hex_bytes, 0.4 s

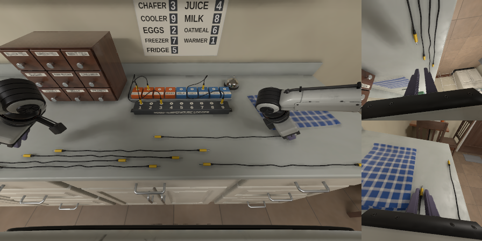R 441 434 291, 71 71 1, 2 0 -100, 17. L -535 366 221, -71 71 -1, 1 0 -100, 17. Base. Head 0 50. Camera 450, 0 77 64, 100 0 0

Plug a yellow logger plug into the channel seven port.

800800800800800800FFF800800800800800800DE8800800800800800
